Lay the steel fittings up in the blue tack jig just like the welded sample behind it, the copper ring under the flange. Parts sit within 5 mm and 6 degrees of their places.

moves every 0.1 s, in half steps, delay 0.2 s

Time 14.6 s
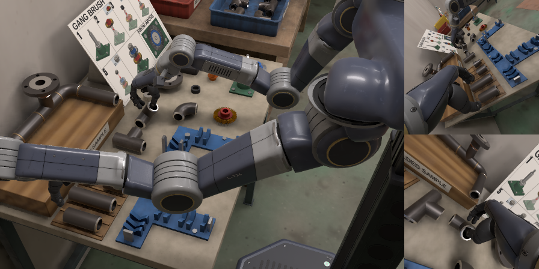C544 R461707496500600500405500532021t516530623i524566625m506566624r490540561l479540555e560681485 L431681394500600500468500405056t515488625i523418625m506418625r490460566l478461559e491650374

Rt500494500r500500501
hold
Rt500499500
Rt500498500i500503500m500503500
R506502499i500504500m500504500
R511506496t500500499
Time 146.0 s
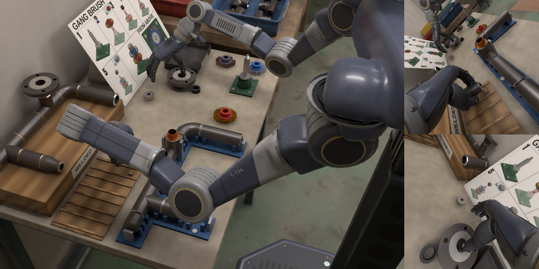C544 R475710539500600500404500471090t515493624i521597625m504597625r488597622l472597606e564672511 L451705440500600500458500409028t514474624i523433625m506429626r490457555l478458551e501664378

R503484498t500503500r500497500 L517472486500498500500
R504486500502502499500t500514502i500494501m500496500r500494500l500496502 L523464480499498498500
R509492500503502496500t500523502i500489501m500493500r500493500l500496502 L531466474499498498500
R512498500502500495500t500507500i500495500l500498501 L537474468501496497500
R512500500501500493500t500508499i500491499m500488500r500490500l500492502 L546484463
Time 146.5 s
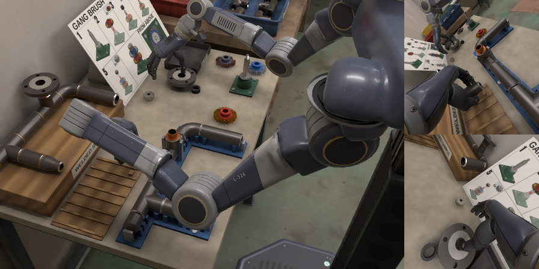C544 R476708539501600501404501472079t515500625i521594626m504595625r488593622l472594607e564672511 L455698437500600499459500409028t515474624i523433625m505430625r490457555l478458551e502666376

R513500502502500492500t500500499i500492499m500489500r500490500l500494501 L553492459
R512502500503500494500t500503500i500491500m500490500r500491500l500494501 L555496455
R508504498t500504500i500495500l500496500 L558498452
R505504497l500495500 L560500451500498500500
Rt500504500 L559500449
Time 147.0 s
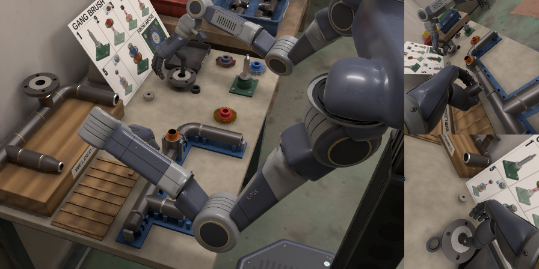C544 R479709540507600502404507472054t515511624i521580625m504580625r488580622l472586609e564672512 L468696426501600500461500408028t515474624i523433625m505430625r490457555l478458551e512674369

Rt500505500i500497500m500498500 L559500449
Rt501510499i500494499m500497499 L557500450499500498500e549522482
Rt500501500i500501500m499500500 L555500451497498499500e547518474
Rt500497500i500502500m500501500 L556498453e549514473
L559498453e551512472
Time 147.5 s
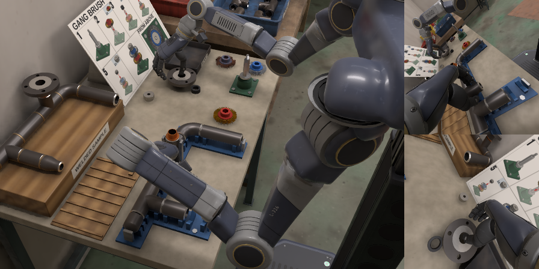C544 R479709540507600502404507472041t516520624i521575625m504577625r488580622l472581609e565672512 L483696413501600500462500407028t515474624i523433625m505430625r490457555l478458551e528683364

Ri500501500 L559500453e550508463
R502500499 L550504458e546504463
L537508468501498497500e538502474
L525516479e534504490
L517524486
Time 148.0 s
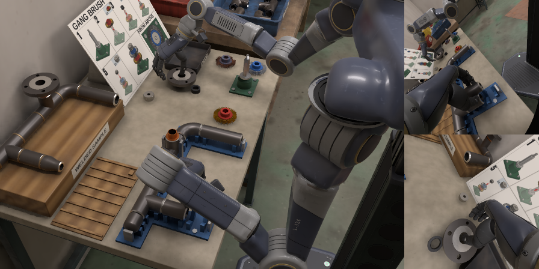C544 R479709540507600502404507472048t515515624i521578625m504578625r488580622l472581609e564672512 L498697401501600500463500407028t515474624i523433625m505430625r490457555l478458551e542686356

L510526490e524504507
L508524493
L504522495e512502498
L503518498
L501512497
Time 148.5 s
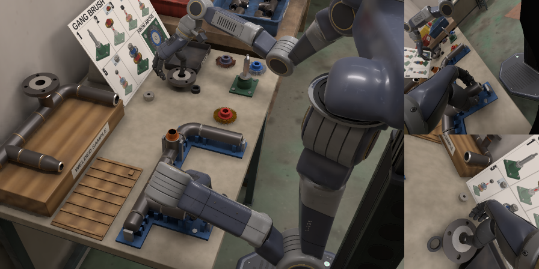C544 R479709540507600502404507472048t515515624i521578625m504578625r488580622l472581609e564672512 L501703398502600500464500407028t515474624i523433625m505430625r490457555l478458551e551687357

hold
hold
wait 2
R502502499 L502504499500502500500e499498489
R503506501 L502508499e498496485
R503506501 L502510499500502500500t502468488
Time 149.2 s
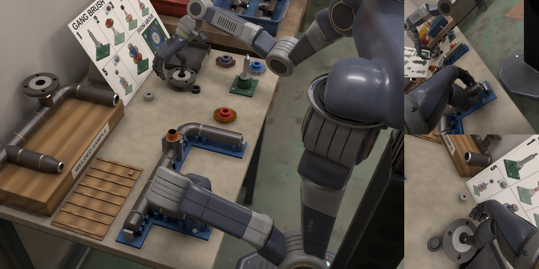C544 R479709540507600502404507472048t515515624i521578625m504578625r488580622l472581609e564672512 L501706398502600500464500407028t515474624i523433625m505430625r490457555l478458551e552687357

R503506501 L502510499e499498489
R502506499 L501508502
R502506499 L500506500e496496484
R503506498 L500506500500502500500
R503504498 L499506498e494494481
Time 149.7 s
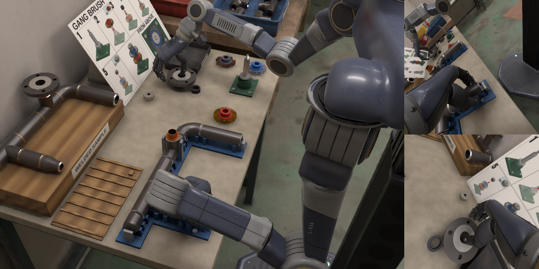C544 R479711540507600502404507472048t515515624i521578625m504578625r488580622l472581609e565672511 L501708398502600499462500407028t515474624i523433625m505430625r490457555l478458551e552687354

R502502499 L500504500
L502502499e497494486
hold
hold
hold
